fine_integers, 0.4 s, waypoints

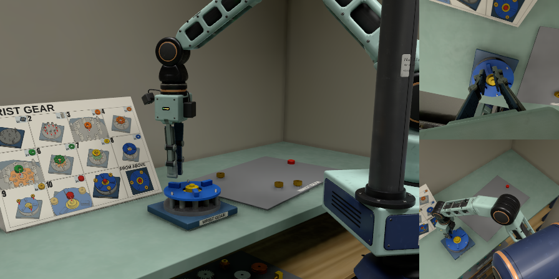R 328 452 114, 0 0 -100, 90 -43 0, 20. Base. Camera -691 492 386, 97 -12 -19, -12 -99 0
32810,45159,11402,-26519,-16819,-4,2018,0,0,0

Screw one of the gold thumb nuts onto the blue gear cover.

32946,45034,11602,-26453,-16938,19,2014,-19,2,0
